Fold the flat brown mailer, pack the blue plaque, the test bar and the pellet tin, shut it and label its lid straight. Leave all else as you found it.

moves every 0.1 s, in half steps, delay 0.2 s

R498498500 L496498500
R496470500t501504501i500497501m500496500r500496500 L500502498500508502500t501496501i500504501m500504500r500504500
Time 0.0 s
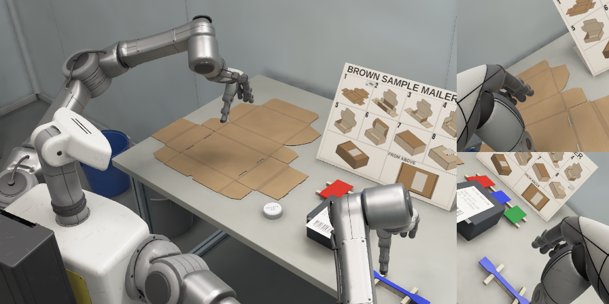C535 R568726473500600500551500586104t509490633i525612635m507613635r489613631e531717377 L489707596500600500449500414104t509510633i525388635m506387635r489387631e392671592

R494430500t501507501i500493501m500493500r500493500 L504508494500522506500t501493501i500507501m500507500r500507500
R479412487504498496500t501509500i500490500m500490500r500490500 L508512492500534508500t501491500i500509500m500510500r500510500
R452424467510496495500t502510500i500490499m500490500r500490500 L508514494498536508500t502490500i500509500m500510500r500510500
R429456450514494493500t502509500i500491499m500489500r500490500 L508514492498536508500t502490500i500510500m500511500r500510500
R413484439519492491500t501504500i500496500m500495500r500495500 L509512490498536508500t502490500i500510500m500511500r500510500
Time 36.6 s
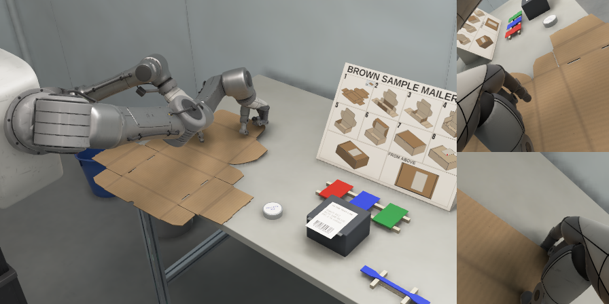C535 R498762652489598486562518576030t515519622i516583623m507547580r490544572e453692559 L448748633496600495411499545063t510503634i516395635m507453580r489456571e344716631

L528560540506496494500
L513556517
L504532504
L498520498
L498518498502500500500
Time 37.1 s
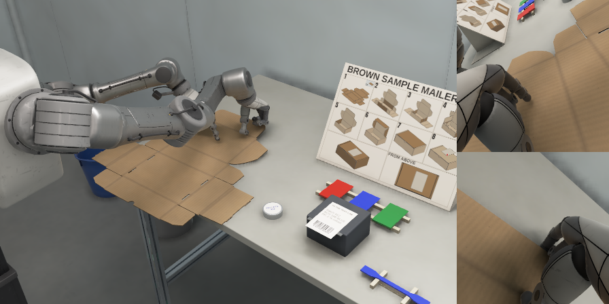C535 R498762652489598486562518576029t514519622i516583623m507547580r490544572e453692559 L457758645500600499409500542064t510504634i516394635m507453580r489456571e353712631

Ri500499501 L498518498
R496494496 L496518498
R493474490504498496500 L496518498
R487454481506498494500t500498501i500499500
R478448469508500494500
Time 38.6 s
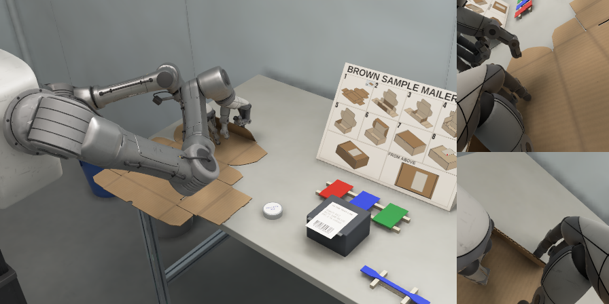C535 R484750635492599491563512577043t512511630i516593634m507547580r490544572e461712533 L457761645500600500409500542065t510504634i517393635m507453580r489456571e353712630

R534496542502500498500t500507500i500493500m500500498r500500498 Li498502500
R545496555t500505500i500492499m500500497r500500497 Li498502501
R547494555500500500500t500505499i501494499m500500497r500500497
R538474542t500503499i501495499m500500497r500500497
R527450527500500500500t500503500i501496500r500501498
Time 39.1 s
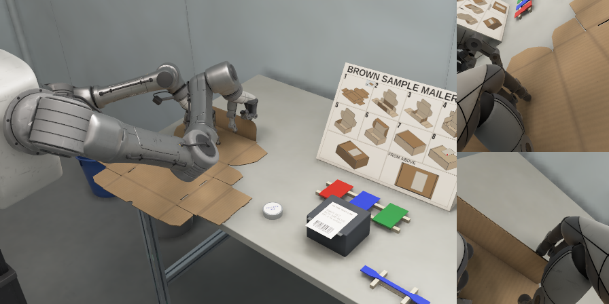C535 R491750644492599491563512577032t514518629i516587634m507547577r490544569e461706540 L457761645500600500409500542065t510504633i516393636m507453580r489456571e353712630

R517432515t499503500i500496500 Lt500498501
R510430507t499504500i500497500m500500499r500501499
R504452502t499504499i500497499 Li499502500
Rt498491499i499508497m500500505r500499505 Lt500496501
Rt499491498i499507495 Lt500492501i500506502m500500497r500500498
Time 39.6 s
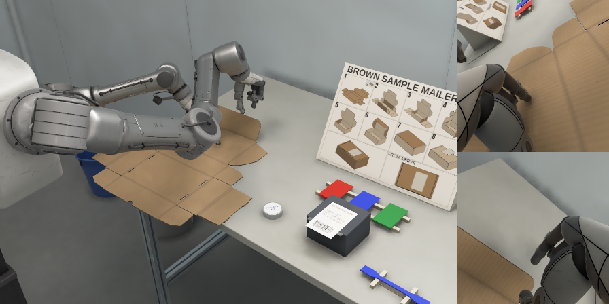C535 R496736649492599491563512577024t515523629i517581633m507547575r490545566e463696549 L457761645500600500409500542064t510504634i516394636m507453580r489456571e353712630

R498500498t499493497i499504495 Lt500488501i500511502r500500497
Rt501501496i500498495 Lt500488501i500510502m500500496r500500497
Rt501503496i500496495 Lt500489501i500510502m500500497r500500497
Rt501503497 Lt500490501m500500497r500500497
Rt500507501i501492499m500500499r500500499 Lt500492501i500508502m500500497r500500497
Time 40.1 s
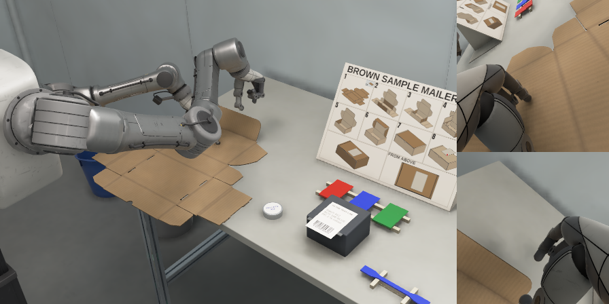C535 R496735649492599491563512577032t514517625i516584626m507547580r490544571e463695549 L457761645500600500409500542062t510502634i516394636m507453576r489456568e353712630

R502500500t499498502i500501500m500500501r499500500 Lt500493501i500507501m500500497r500499497
R502500502t500499500i500501500m500500501 Lt500493501i500506501m500500497r500499497
Rt500499498i500504500r500500501 Lt500490501i500508501m500500497r500499497
Ri500501500 Lt500485501i500511501m500500497
Lt500484501i500512501m500499497r500499498
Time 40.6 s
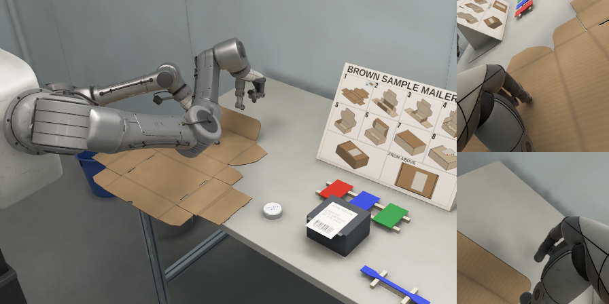C535 R496736650492599491563512577029t514518624i517582623m507547580r489544571e463694549 L458761645500600500409500542061t510502634i516397637m507453571r489455563e354712630

Lt500486501
R492502506 L492496498t500490501i501505501r500499499
R479508517502500498500 L488458493t499493501i500502500r500499499
R471510522 L477434479502500500500t499491500i501506500r500499500
R479502511502500498500 L453440451504502498500t498493499i500505499
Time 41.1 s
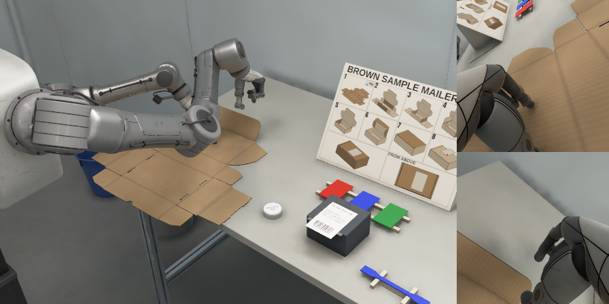C535 R495736651492599491563512577029t515519622i517582624m507547581r489544572e463694550 L457760645500600500409500542044t512491635i516408639m507452568r489454561e353712630

L432468426504502498500t499490499i501506499
L422488420504504498500t498515498i499476496m500501512r500503511
L424498420504504498500t498515499i499477496
L424502420i499484496e434540470
Re504492502 L430514426502502500500t500500499i500495498e440540465
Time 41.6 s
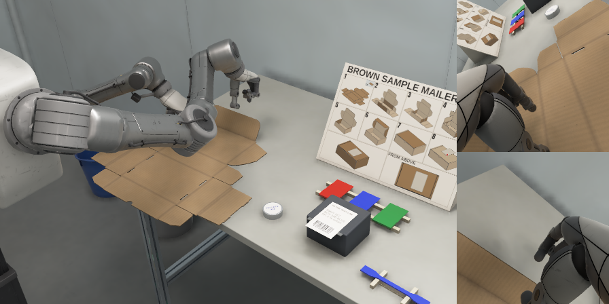C535 R492737653493599492563511577029t515519622i517582624m507547581r489544572e460695551 L443749631502600504410500543044t512491635i517408639m507453575r489456567e339718630

L441538437502502500500t500487500i500502500m500500499r500500499
L460550456502502500500t500501500i500496499m500500501r500501500
L479540475t499504500i500500499m500500501r500501500
L493524490m500500501r500500501
L498518496i500503500
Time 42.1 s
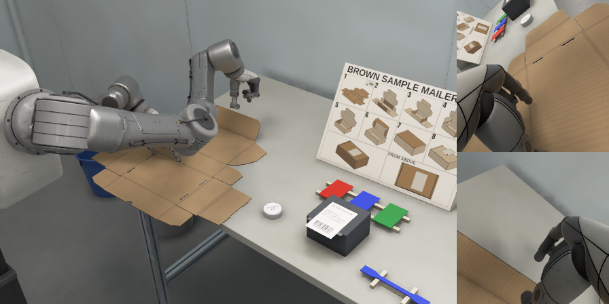C535 R492737653493599492563511577029t515519622i517582624m507547581r489544572e461694551 L429757616503600506410500544051t511493634i516398636m507453580r489457571e323728621

L500518498t500490500i500508501m500500499r500499499
L500518496t500501500i500501500m500500499r500500499
L498516496m500501500
Li500499499m500500501r500500501
L498516498500500502500t499505499
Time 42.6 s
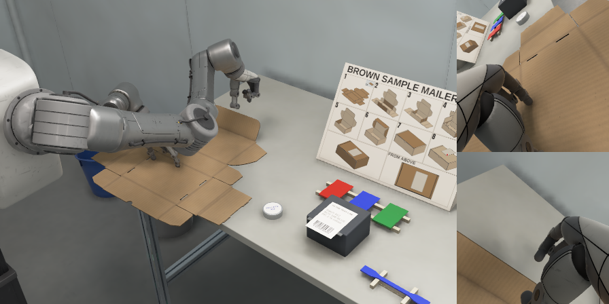C535 R492737653493599492563511577029t515519622i517582624m507547581r489544572e461694551 L429761616504600506410501545049t511493634i516403636m507453580r489457571e321729619

Li500498500
L496516500t499505500i501497500
Rt500499500i500501501 Lt499505500
Rt499495505i500507507m499501509r500499504 Li501496500
Rt497486511i503518512m499509531r499499522 Lt499506500i501496500
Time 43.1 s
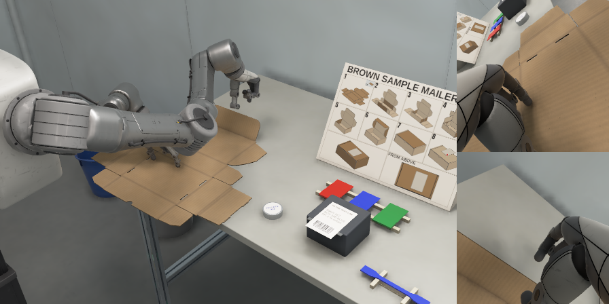C535 R492737653493599492563511577029t515519622i517583624m507547581r489544572e461694551 L429761615504600506411501545050t511495634i516403635m507453581r489456572e322729619

Rt495477510i504524509m499538549r498525551 Lt499507500i501495500
Rt496477505i506520503m501561541r498554553
Ri504506501m501553520r500565531 Lt499508499i501495500
Ri504503499m501527503r501544507 Li501495500
Rm500509500r501519498
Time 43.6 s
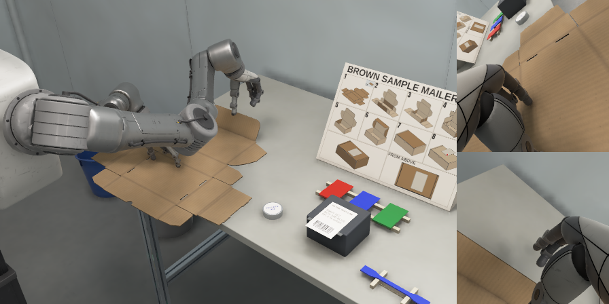C535 R492737653493599492563511577094t509493634i522611635m506595635r487581631e461694551 L429761615504600506411501545054t511498634i516402635m507453581r489456572e322729619

R500500498t500499500m500504500r501507499 Lt500502499
R500504496t501505501i500495501m500497500r500498499 Lt500498500i501501500m500500499
R498516496t500508502i500494502m500498500r500496500 Lt500492501i500507500m500500497r500500498
R496524494t500501500i500497501m500500499r500500499 Lt501488501i501511500m500500496r500500497
R494528492500502500500t500500499i500496500m500499500r500499500 Lt501489501i501509501r500500497
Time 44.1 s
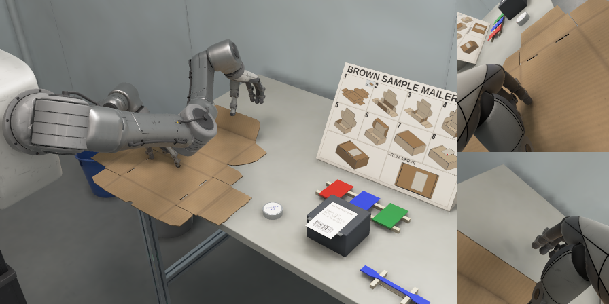C535 R492738653493599492563511577101t509492634i525609635m507610636r489610631e461694551 L429761616505600506411501545057t510500633i516401635m507453580r489456572e321729619

R492536492t500502499i500493499m500495499r500495500 Lt501491501i501506501m500500497r500500497
R494556494t501507499i500491499m500491500r500491500 Lt500493501i500504501m500500497r500500497
R496564494t501509500i500491500m500490500r500490500 Lt500495501i500503501m500500497r500500497
R496546494t502510500i500491500m500489500r500490500 Lt500496500i500502500m500500499r500499498
R496524494t502510500i500490500m500489500r500490500 Lt500495500i500504500r500499500
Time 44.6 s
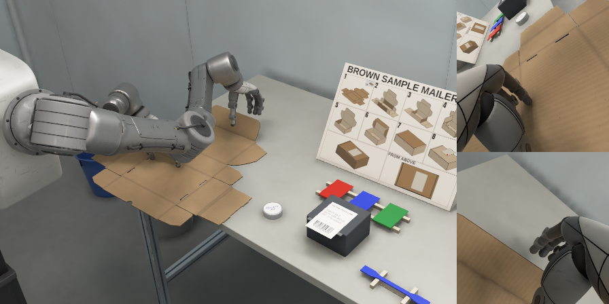C535 R491749652493599492564511576085t510500634i525598635m506603635r489602631e459698550 L429761615504600506411501545055t511498634i516402635m507453574r489456566e321729619

R496514494t502510500i500489500m500489500r500490500 Lt501491500i501508500r500499500
R496516494t502510500i500489500m500490500r500490500 Lt501492501i501506501m500500499r500500499
R496516494t502511500i500489500m500490500r500489500 Lt501494501i501504501r500500499
R496512496t502510500i500490500m500490500r500489500 Li500503501
Rt501509500i500495500m500489500r500489500 Lt500496500m500500501r500500501
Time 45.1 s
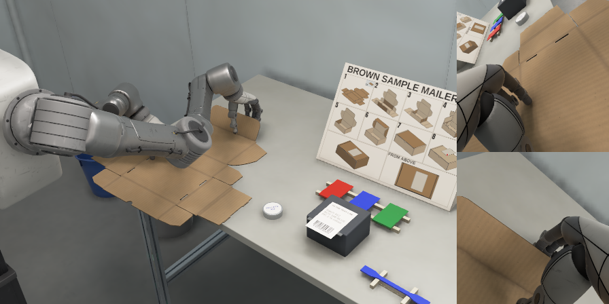C535 R490755650493599492564511576052t513516634i524582635m506586635r489586631e457702549 L429761615504600506411501545055t511498634i516402635m507453573r489455565e321729619

R498500498t501508500i500502500m500495500r500496500 Li500502500m500500502r500500502
Rt500502500m500495500r500496500 Lt500495500m500500503
Rt500503500m500495500r500496500 Lt500496500r500501502
Rt500503500
R500500498m501500500r500501500 Lm500500501
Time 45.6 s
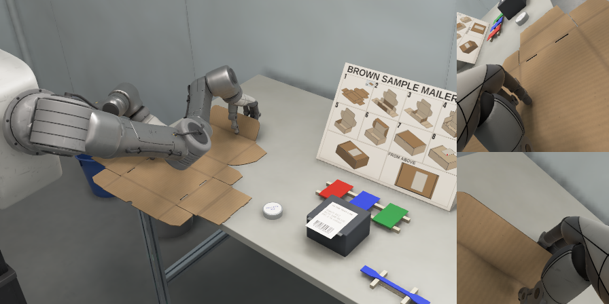C535 R489756650493599492564511576033t515527634i525579636m506573635r489574631e456703548 L429761616504600506411501545055t511498633i516401635m507453575r489455566e321729619

Rt501503500m500501500 Lt500497501i500501501m500500501r500500501
Rt500503500 Lm500500502r500500502
Rt500503501
Rt500501500i500498500m500498500r500499500 Lt500496500i500502500
Rt501511497i500492499m500495499r500498500 Lt501492500i501506500m500500499r500500499
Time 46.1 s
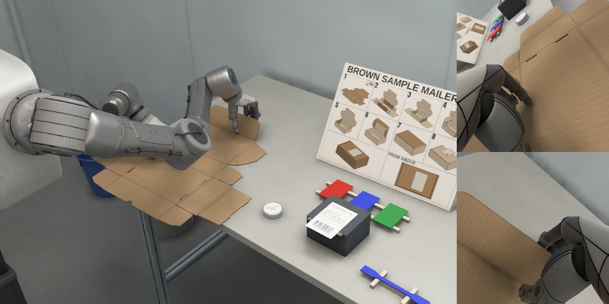C535 R489757650493599492564511576028t515532634i525579636m506573636r489575631e456703548 L429761615504600506411501545055t511498634i516402636m507453578r489456569e321729619

Rt502522492i499485497m500491497r500497499 Lt501490500i501508500m500500497r500500497
Rt503526489i499483495m500490496r500496499 Lt501492501i501506501m500500497
Rt501516493i499490497 Lt500493501i500505501m500500497r500500497
Rt499505499m500495499 Lt500495501i500503501m500500498r500499498
Rt498496502i500499500m500497500 Lm500500499r500499500
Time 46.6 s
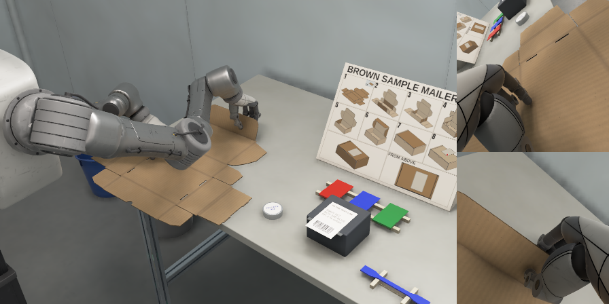C535 R490757650493599492564511576000t519552627i524566633m507566633r489571631e456702548 L429761616504600506411501545055t511498634i516402635m507453575r489456567e321729619

Rt498499502i500498500m499496500 Lt500496500i500502500m500500501
Rt499509496i499492498m499493498r500498500 Lt501494500i501504500
Rt500515493i499490497 Li501505500
Rt501516492i499489496m500491497r500498500 Li500504501
R498494496t501516492r500498500 Lt500495501i500503501
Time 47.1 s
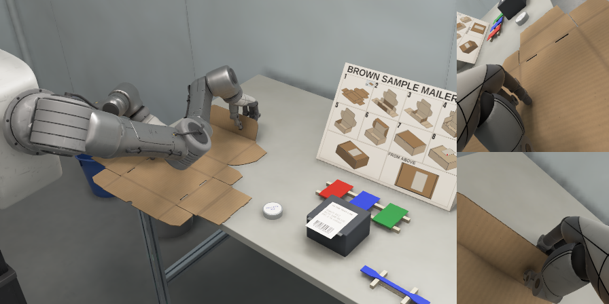C535 R490757650493599492564511576000t519551629i524565633m506565634r489569630e456703548 L429761616504600506411501545055t511498633i516402635m507453575r489455566e321729619

R494466494510500493500t501515492i499489496r500498500 Lt500496501i500502501r500500501
R489432485521500483500t501516492i499488496m500490496r500498500 Lm500500501
R479412475527500477500t501516492r500498499 Lm500500502r500501502
R474412469529500476500t501517492m499490496r500497499e518540435 Lt501494500i501504500m500500501r500501501
R470416464529500478500t501517491r500498500 Lt500491500i501507500m500500498r500500499
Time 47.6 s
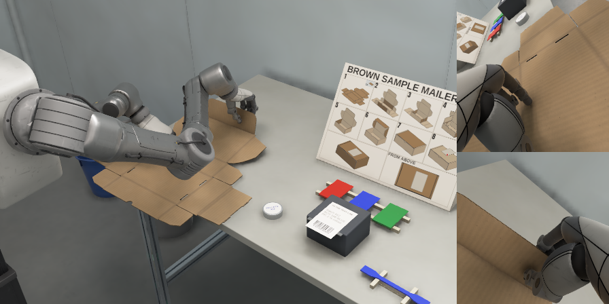C535 R488747649501600501564498577000t519551629i524564634m507564635r489567631e458706543 L429761615504600506411501545054t511498634i516402636m507453575r489455567e321729619

R466418460527500477500t501518491i498488496m499489496r500499500 Lt500491500m500500497r500500497
R462422454527500477500t501518491r500498500 Lt501493501i501505501m500500497
R459426450527500477500t501518491 Lt500494501i500504501r500499498
R455432445529500478500t501519490i499487495 Lt500495501i500503501m501500500r500499500
R453440443529500476500t501520490r500498499e491534443 Lt500496500i500502500m500500502r500500501
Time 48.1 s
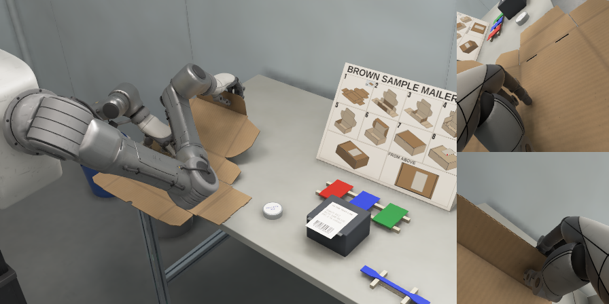C535 R481726640522594527560465572000t519551630i524564634m506564635r489566631e460717527 L429761616504600506411501545054t511498634i516402635m507453573r489456565e321729619

R447446439527500475500t501520490e487534441 Li501503500r500501502
R444450433527500477500t501520490e481534441 Lt500494500i501504500
R440458429529500478500t501520489m500489495r500498500e474538434 Lt500495501i501503501
R438466425529500476500t502520489m500488495e472538428 Lt500496501
R438476425527500475500t502520489e468534426 Li500502501m500500501r500500501
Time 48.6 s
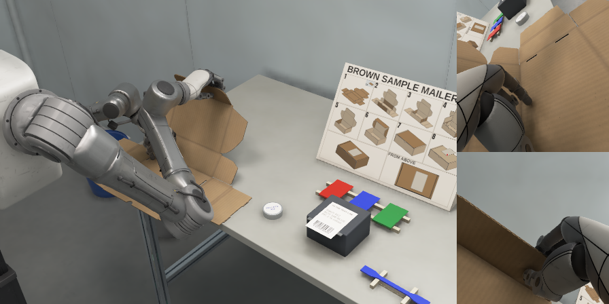C535 R468711625540578549549437560000t519551630i524564634m506564635r489565631e457726511 L429761615504600506411501545055t511498633i516402635m507453575r489456566e322729619

R436484424527500477500t502520489e464530422 Lt500497500m500500502
R436494422529500478500t502520489r500497499e464528416 Lt501494500i501504500
R434502420529500478500t502521489e469522410 Lt500492500i501506500m500500499r500499499
R436510420529500478500t502521489e475514411 Lt500492501m500500497r500499498
R438516421529500476500t502521489e483504413 Lt500494501i501504501r500499498
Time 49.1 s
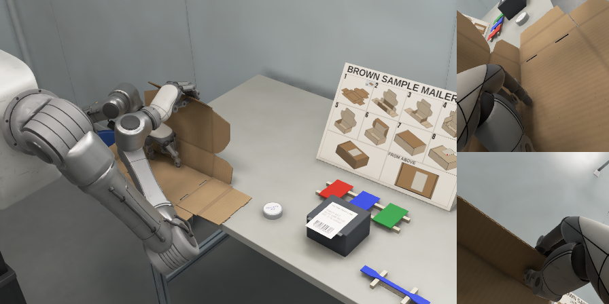C535 R453705607555553565534415541000t519551630i524564634m508564636r489565631e449735491 L429761615504600506411501545054t511498634i516402635m507453576r489456567e322729619

R440524421529500476500t502521489e490498421 Lt500495501i501503501r500500499
R444526425527500477500t502522489i498488496r500498500e497494436 Lt500496500i501502501m500500501r500500501
R459516446519498485500t503524487m498488494e498496460 Lt500497500m500500502r500501502
R475506473t502522488i498485494m498487493e499498480 Lt500497500i501507501
R489498489t502521488i499483493m499486493r500497499 Lt500498500i501510501
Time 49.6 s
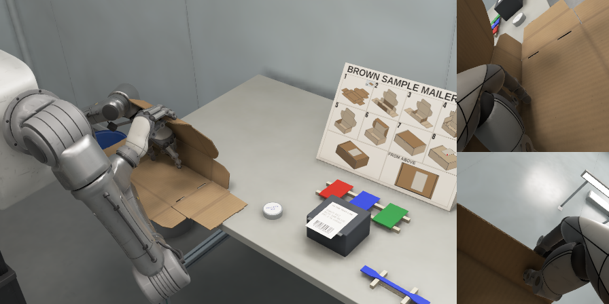C535 R439709589563524574515403518000t519551630i524565635m507563636r489565631e445736472 L429761615504599509412500547054t511495634i515396635m507453574r489455566e322729619

R492494496500500500500t502521488 Lr500500499
R515484519492500508500t502521488 Lt499500500i501510501
R541470550479500519500t502522488 Li501509501r500500501
R560468575471500524500t502522488i497484494r500499500e500506570 Lt500501500i501507501m500500501
R563476586469500524500t502522488e511500589 Lr500500502
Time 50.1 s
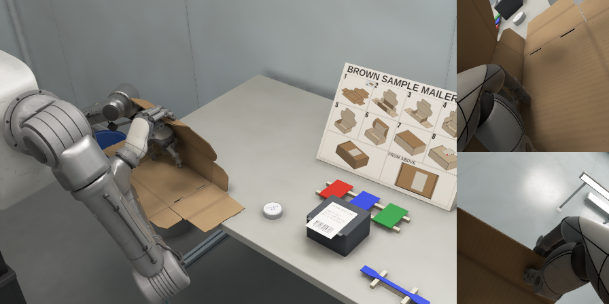C535 R443707592561531573520405524000t519552630i525565635m507563636r489564631e444736473 L429761615504600508411500546053t511495634i516398634m507453575r489456567e322729620

R561486587469500524500t502522488e519492595 Li501503501m500500502
R559494585471498526500t502522488r500498500e523486597 Lr500500501
R559504585471498526500t502522488e529478598 Li502501501r500500501
R559512587469500524500t502522488m499486493e533470596 Lm500500501
R559520585469500524500t502522488r500497499e533462592 Lt500499501r500500501
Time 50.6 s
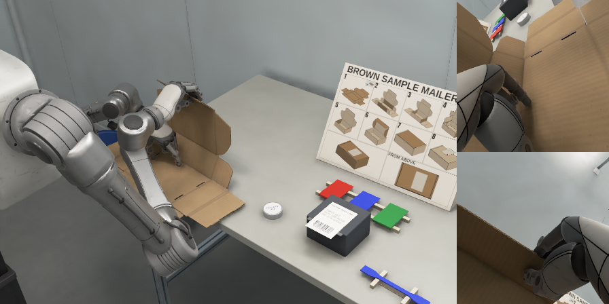C535 R458705610552559562538419545000t519552630i524565635m507563636r488564632e448735491 L429760616506600506410502544053t511497633i514403635m507453577r489456569e321729619

R558528583469500526500t502522488e533460586 Lm500500501
R556538577469500526500t502522488i499485494
R554546573469500526500t502522488m498485492 Lt501495500i502501500
R548556567469500524500t502522488 Lt501492501i503504501m500500499r500500499
R543562560471500524500t502518491i499488496m499488494r500497499 Lt501491501i503505501m500500497r500500497
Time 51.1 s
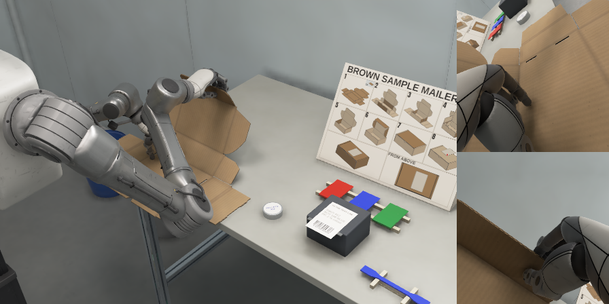C535 R474714630535583543554445564000t519551630i524564635m508563637r488564632e456726513 L429761616504600507410501544056t510500634i514402635m507453579r489456570e321729619

R526548541479500517500t501507497i499495499m500495498r500499500e512470545 Lt501492501i503503501
R511528521489500509500t500500499i500501500m501500500r500501500 Lt501493501m500500497
R502514508494500504500t500500499m501500500
R502510508496500504500 Li503502501
R502508508496500504500t500501500m500499499 Li503503501
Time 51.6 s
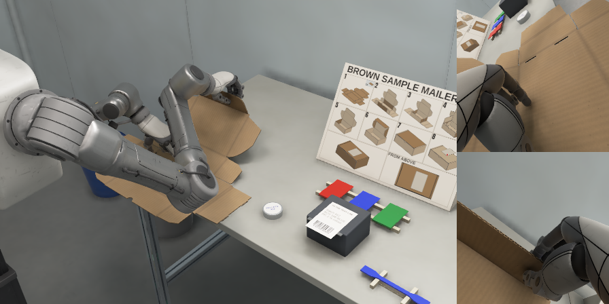C535 R482726640522594527560466572000t519549631i524566635m507565637r488565632e460718525 L429761616504600507410501544055t510499634i513402635m507453575r489456567e321729619

R502510506t500499500i500501500m499501499r500502500 Lt501492500i503505501r500499499
R502510506496500502500t499493501i500505500m499505499r500505499 Lt501490500i503508501m500500498r500499498
R502506506496500502500t498492502i500503500m499502499r500502499 Lt501489501m500500497r500499497
R496472498498500502500t498490502i500505500m499504499r500503500 Lt500491501i503506501m500500497r500499497
R487434485t499492502i500503500m500501499r500501500 Lt500493501i503505501
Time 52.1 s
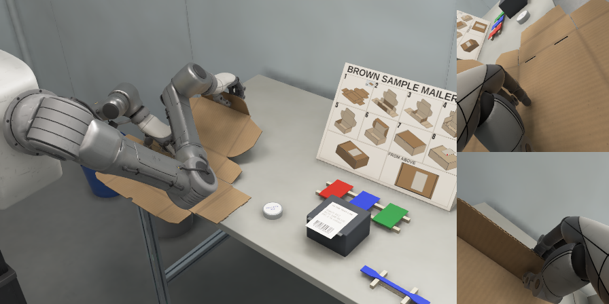C535 R482728642520595523561470573008t518545631i524570635m507569636r488568632e460717527 L429761616504600507410501544055t511498634i513402635m507453573r489455565e321729619

R483408477t498490501i500505500m500503499r500504500 Lt500494500i503504500m500499500r500501500
R483408475t498489501i500507500m500505500r500507500e519474515 Lm500500501r500501501
R489438483t498487501i500510500m500508500r500509500 Li503504501m500500502
Rt498488500i500511500m500510500r500510500 Li503503501r500500502
R500496498t498489500i500510500m500510500r500510500 Lt501495501i503502501m500500502
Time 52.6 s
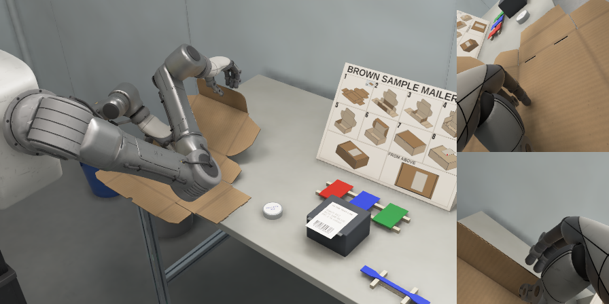C535 R479711638519595523561470573030t515530634i524578635m507574635r488575632e462713530 L429761616504600507410500544055t511499633i514402635m507452572r489455564e322729619

Ri500505500 Lt500496501m500500502r500500502
Rt499496500 Li502501501m500500503r500501502
Ri500499500 Lt500497500r500501502
R515494485i500498500 Lm500500502r500501502
R540482456i500497500 Lt501494500i503503500
